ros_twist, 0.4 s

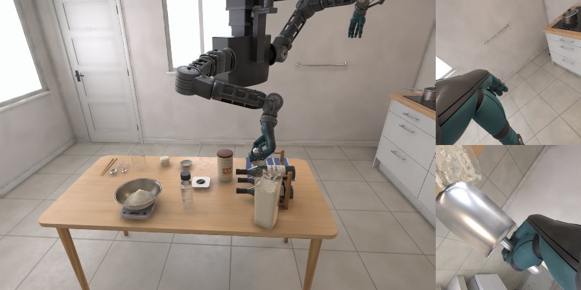R 510 -461 425, -24 -82 -51, 79 14 -59, 0, tips 17 50 120, 20 56 126, 6 44 120, -10 43 56. L 377 529 801, 6 -1 -100, 61 -79 4, 96, tips 15 12 123, 21 -106 124, 4 -106 125, -13 -107 122. Base. Camera 1087 -1088 889, -70 56 -44, 64 77 -2

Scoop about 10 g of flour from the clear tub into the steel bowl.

right_twist: {linear: {x: -0.003, y: 0.081, z: -0.022}, angular: {x: -0.22, y: -0.13, z: -0.53}}
right_gripper: {position: 0.000}
right_thumb: {thumb_x: 0.000, thumb_y: 0.000, thumb_z: 0.000}
right_index: {index_x: 0.000, index_y: 0.000, index_z: 0.000}
right_middle: {middle_x: 0.000, middle_y: 0.000, middle_z: 0.000}
right_ring: {ring_x: 0.000, ring_y: 0.000, ring_z: 0.000}
left_twist: {linear: {x: 0.000, y: 0.000, z: 0.000}, angular: {x: 0.00, y: 0.00, z: 0.00}}
left_gripper: {position: 0.096}
left_thumb: {thumb_x: 0.000, thumb_y: 0.000, thumb_z: 0.000}
left_index: {index_x: 0.000, index_y: 0.000, index_z: 0.000}
left_middle: {middle_x: 0.000, middle_y: 0.000, middle_z: 0.000}
left_ring: {ring_x: 0.000, ring_y: 0.000, ring_z: 0.000}
cmd_vel: {linear: {x: 0.000, y: 0.000}, angular: {z: 0.000}}
